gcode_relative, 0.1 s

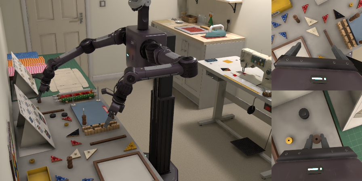R 706 -414 40, 43 -11 -89, -26 -97 0, 26. L 414 378 214, 37 -21 -91, -50 -87 0, 110. Base. Camera 818 1696 997, -36 -84 -41, -92 39 1

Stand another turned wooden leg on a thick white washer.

T1 G91 G1 X-0.1 Y0.5 Z8.0 A0.0 B0.0 C0.0 S0.4
